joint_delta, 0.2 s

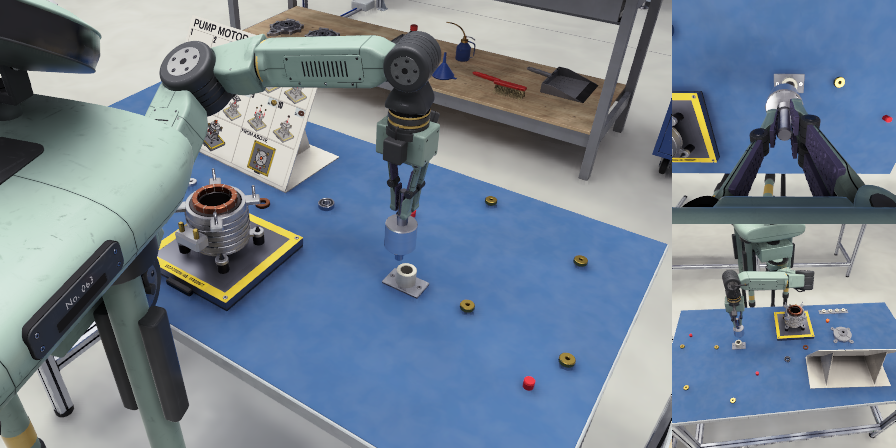R joints -7 116 75 97 62 100 -78, 545 -350 185, 0 0 -100, -30 -95 0, 13. Torso joints 618. Base. Camera -305 -509 796, 76 25 -61, 31 -95 0

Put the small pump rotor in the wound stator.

R432515445550461519493487 B500500500
